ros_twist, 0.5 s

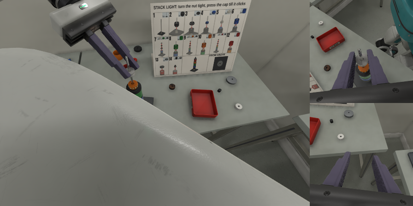R 450 -292 167, 60 38 -70, 53 -85 0, 50. L 281 232 240, 3 -71 -71, -100 -4 0, 27. Base. Head 35 60. Camera 124 38 473, 41 29 -87, 57 -82 0

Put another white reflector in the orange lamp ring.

right_twist: {linear: {x: 0.000, y: 0.000, z: 0.000}, angular: {x: 0.00, y: 0.00, z: 0.00}}
right_gripper: {position: 0.050}
left_twist: {linear: {x: 0.000, y: -0.001, z: -0.057}, angular: {x: 0.00, y: 0.00, z: 0.00}}
left_gripper: {position: 0.022}
cmd_vel: {linear: {x: 0.000, y: 0.000}, angular: {z: 0.000}}
head: {pan: 0.00, tilt: 0.00}
